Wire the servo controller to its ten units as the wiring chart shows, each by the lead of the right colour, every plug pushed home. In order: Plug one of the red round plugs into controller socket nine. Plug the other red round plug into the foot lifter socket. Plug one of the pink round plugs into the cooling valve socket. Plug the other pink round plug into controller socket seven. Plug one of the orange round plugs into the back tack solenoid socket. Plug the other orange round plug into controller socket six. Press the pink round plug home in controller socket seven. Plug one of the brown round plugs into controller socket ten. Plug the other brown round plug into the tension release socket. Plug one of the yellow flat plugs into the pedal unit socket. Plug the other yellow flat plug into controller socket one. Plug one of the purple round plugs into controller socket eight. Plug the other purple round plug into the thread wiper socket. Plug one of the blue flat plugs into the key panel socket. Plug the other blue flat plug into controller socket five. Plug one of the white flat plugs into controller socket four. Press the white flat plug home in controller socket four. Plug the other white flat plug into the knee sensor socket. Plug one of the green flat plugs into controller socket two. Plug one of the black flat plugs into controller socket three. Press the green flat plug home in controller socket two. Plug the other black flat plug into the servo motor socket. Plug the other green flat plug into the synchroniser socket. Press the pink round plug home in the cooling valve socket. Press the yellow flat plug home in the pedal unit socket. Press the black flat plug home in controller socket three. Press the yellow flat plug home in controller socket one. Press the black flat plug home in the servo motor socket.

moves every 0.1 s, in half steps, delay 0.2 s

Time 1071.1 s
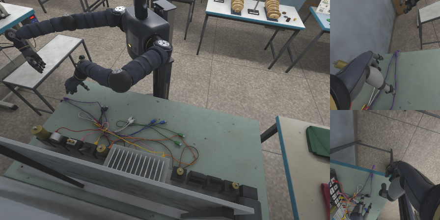C555 R316676442573534441473594521011t518529607i518565608m506543574r490541566l478540559e356634509 L376686412494600507596504526072t515512623i515395624m506457574r490460566l479461560e461615365

L463474520483534523500
L459468527479540527500
L456462532474548531500
L457456537469554534500e490494507
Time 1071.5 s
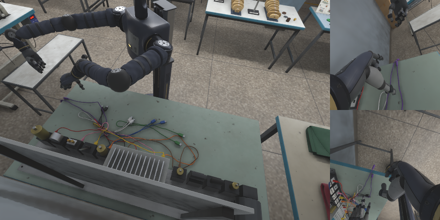C555 R316676442573534441473594521011t518529607i518565608m506543574r490541566l478540559e356634509 L367680416479598498598521501072t515512623i515395624m506457574r490460566l479461560e460615366

L460452545463558539500e490494507
L464452555457562542500
L471452562453568544500
L478454566447572546500
